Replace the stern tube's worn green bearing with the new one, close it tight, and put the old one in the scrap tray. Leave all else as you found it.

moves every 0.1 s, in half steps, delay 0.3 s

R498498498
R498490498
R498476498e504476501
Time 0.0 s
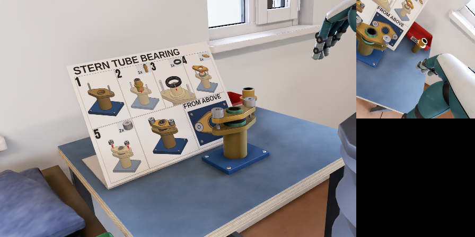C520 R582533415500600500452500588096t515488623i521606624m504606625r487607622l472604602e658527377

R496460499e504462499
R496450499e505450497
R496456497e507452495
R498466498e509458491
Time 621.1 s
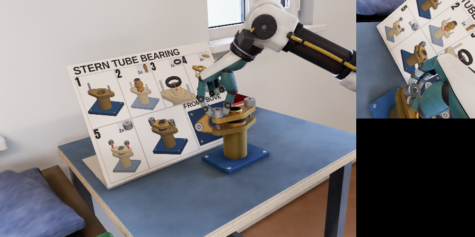C520 R518560422500600499408500539017t512530623i525562625m506563626r490540557l479540552e606543382

R500498498500514498500
R502496498500524498500
R502496498500520498500t512549470m499473484r500502499
hold
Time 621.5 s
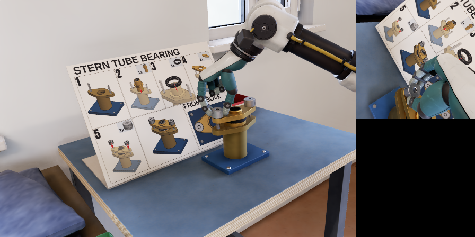C520 R518560422499600499409500541018t512530623i521563625m505562625r490541556l478541551e606543382

hold
R503496496500502500500
R503498496500504500500
R503498496500514500500
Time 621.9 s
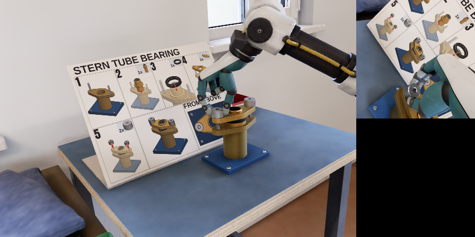C520 R518560423500600499413500550018t511530623i519563625m507562626r490543555l478542551e604544378

R503498496500524498500
R502498498500520498500
Rt515549470m498472483
hold
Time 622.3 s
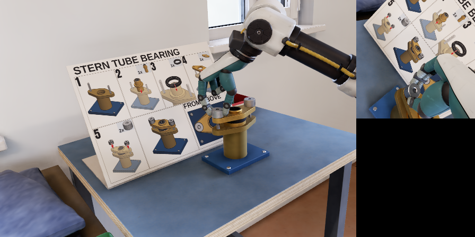C520 R518560422499600499417500555018t510530623i519563625m507562626r490543555l478542551e603544377

hold
R502498498500516500500
R502498498500528500500
R503496496500522498500
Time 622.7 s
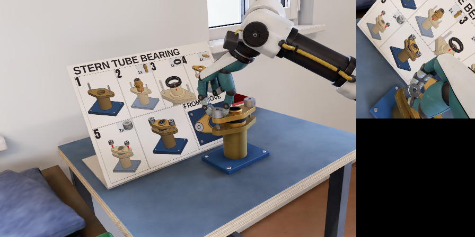C520 R518560422499600500420500560018t510530623i519563625m505562625r490543555l478542551e601544375

R503498496500510498500
Rt515548470i500472487m500474484
hold
R499496494498502500500m500476485
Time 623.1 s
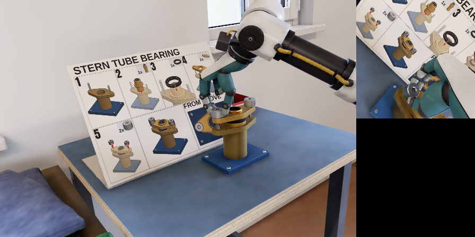C520 R518560423500600500428500569017t511530623i519564625m505560625r490543555l478542551e599544371

R493496491498514500500m501483489
R491496491500524502500i493468485m500498500
R489498492500518500500i492466483m501510508
R489498494m501510509
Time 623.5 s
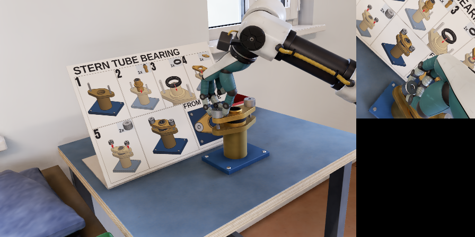C520 R519560423500600500430500571005t516533623i526566625m505541615r490543555l478542551e599545371

hold
R489498494498500502500
Rt512545470i492465482m501510508
hold
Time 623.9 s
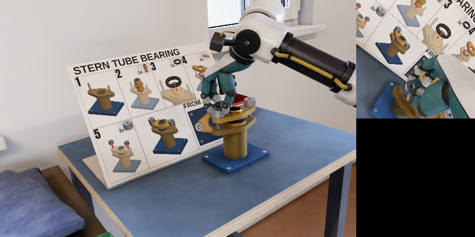C520 R520560423500600500437500578004t515534622i527566626m505541615r490543555l478542551e597544368

R487500494498502500500i492464482m501512509
R487500494498514500500
R487500494498524500500i493463481m501514510
R487500494498518502500
R487500494498508502500
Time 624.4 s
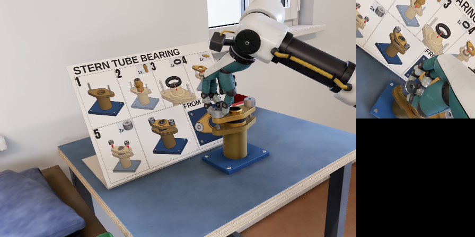C520 R520559423500600500438500578005t515534623i526567626m505541615r490543555l478542551e597544368

hold
hold
R487500494498514500500
R487500494498524502500t512546469i494463480m501512509
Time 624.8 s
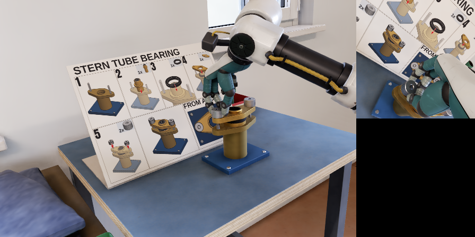C520 R520559423500600500448500585005t515534623i524567626m505542616r490543555l478542551e595544365

R487500494498520502500
hold
Rt508543472i495471487m500495497
hold
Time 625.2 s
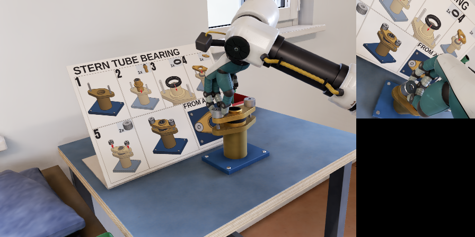C520 R520559423500600500457500590005t514534622i525566626m505543616r490543555l478542551e593543364

R485500494498502502500
R487500494498512502500t510547470i496466486m500491497
R487500494498522502500
R487500494500518500500
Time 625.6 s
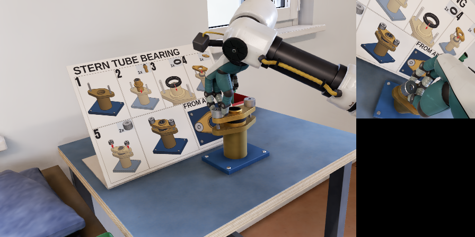C520 R520559423500600500459500591005t513534622i523566625m505542616r490543555l478542551e592543363

Rm499491494
hold
R485500494498500502500
R485500494t507539479i497474490m499493495
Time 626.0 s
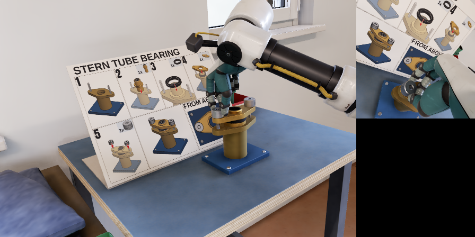C520 R520559423500600501469499595004t512535622i524566626m505542618r490543555l478542551e590543362

R487500494t502514496i499491498m500498499
R489500494t500499500i499501500m500501500
Rt499497500i499503500m500503501
R485498494t499496499i499505499m500506501
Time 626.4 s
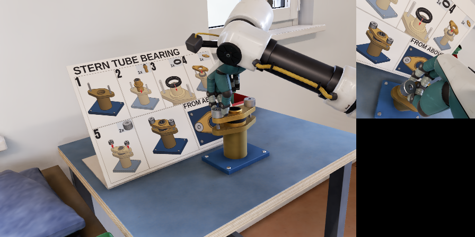C520 R520559423500600501470499596004t513534623i525566626m505542618r490543555l478542551e590543361

Rt500485500i500515499m500525506r500498504l500499504
Rt501486501i500513499m500536508r500499503l500499503
R484498498t502492501i500504499m500541509r500498506l501498506
Ri500495500m501536505l500499503
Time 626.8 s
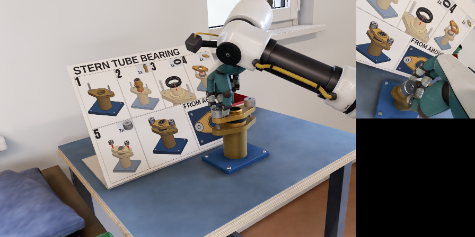C520 R520560422500600500470500596012t513530623i523571626m505543616r490543556l478542551e590543362

R494500501m501506501l500500503
Rm501491500r500500502l500500502
R500496498m500487501r500500502
Ri500499500r500500502
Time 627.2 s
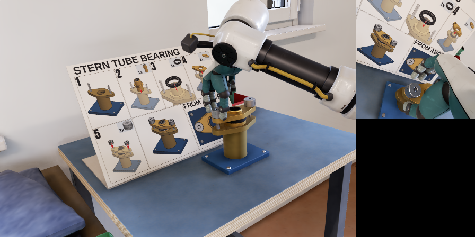C520 R518560422499600500470500595048t515519624i523578625m505585625r490541562l478540556e589542361

R501496496m500497500r500500502l501500501
hold
Rt500504501i500494500m500495500
Rt500504500
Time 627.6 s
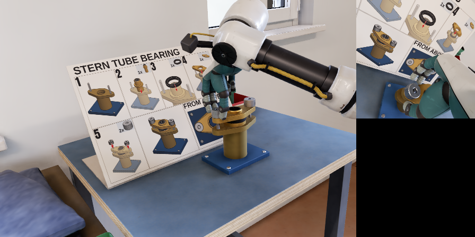C520 R518560422499600500470500595041t515519624i523575626m506575626r490541564l478539558e589542362

Rt500504500i500494500m500495500
Rt500505500i500494500m500495500
Ri500494500m500495500
Rt500504500i500494500m500495500
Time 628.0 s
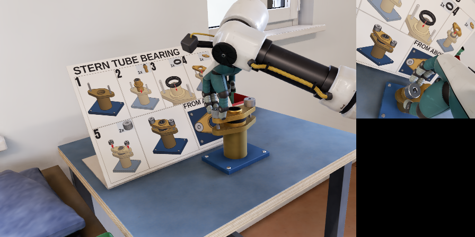C520 R518560422499600500470500595034t515521625i523570626m506571625r490541565l479540559e589542362

Rt500505500i500499500m500495500
Rt500505500m500499500
Rt501510497i499492497m500495497
Rt503530488i498481493m500485493r500500498l500500498
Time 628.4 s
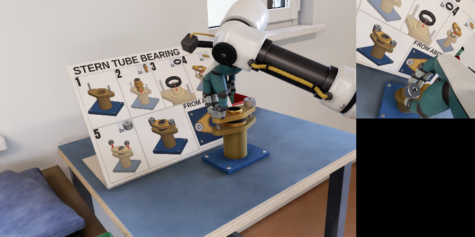C520 R518560422499600500470500595023t515526624i524564626m506565626r490541565l479540559e589542362

Rt506546474i496472488m499476487r500500497
Rt507549470i495471486m498474485l500500497
Rt507549470i494471487m499474486r500500497
Ri495471486l501501498
Rt506544476i495474489m499476488r499500497l501501498
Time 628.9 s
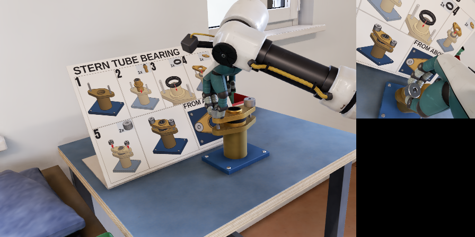C520 R518560422499600500470500595018t515530624i524562625m506563625r491541564l479540558e589542362

Rt504537482i495478491m501480490r499500497l500501498
Rt505539481i496477490l500500498
Rr500501497l500500498
Rt505544476i494475489m498477488l500501498
